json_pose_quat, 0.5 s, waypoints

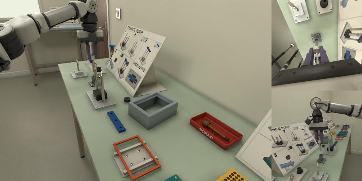R 564 550 153, 0 0 -100, 99 15 0, 20. Base. Camera 483 -264 397, 32 82 -48, 94 -34 3
{"arm": {"position": [0.564, 0.550, 0.153], "rotation": [0.001, -0.654, -0.757, -0.002], "gripper": 0.020}, "base": [0.000, 0.000, 0.000]}

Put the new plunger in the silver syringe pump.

{"arm": {"position": [0.585, 0.464, 0.223], "rotation": [0.002, -0.654, -0.757, -0.001], "gripper": 0.000}}
